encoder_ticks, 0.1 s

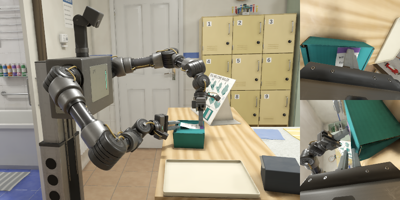R joints 52 33 -97 121 34 -34 -48, 511 10 93, 69 72 -9, -6 -7 -100, 12. L joints 100 14 -110 74 -55 23 -21, 623 57 88, 2 -38 -93, 4 -92 38, 0. Torso joints 754. Base. Camera 664 -1234 472, -22 96 -20, 98 22 -3
2641,2419,939,3428,2437,1663,1503,12,3191,2209,799,2892,1426,2315,1813,0,754,0,0,2048

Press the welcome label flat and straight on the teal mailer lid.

2628,2452,940,3482,2451,1655,1473,12,3188,2208,797,2889,1426,2317,1812,1,754,0,0,2048
